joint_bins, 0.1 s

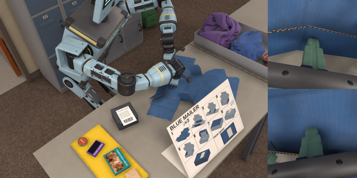R joints 110 14 -89 69 -82 77 -131, 563 -12 16, -14 28 -95, 4 -96 -29, 0. L joints 134 30 -118 107 -90 57 -102, 504 102 40, 14 -14 -98, 2 -99 14, 0. Torso joints 366. Base. Camera 881 -1136 1188, -33 61 -72, 92 39 -9

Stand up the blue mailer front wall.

129 128 128 128 128 129 128 0 130 128 127 129 129 128 128 0 127 128 128 128
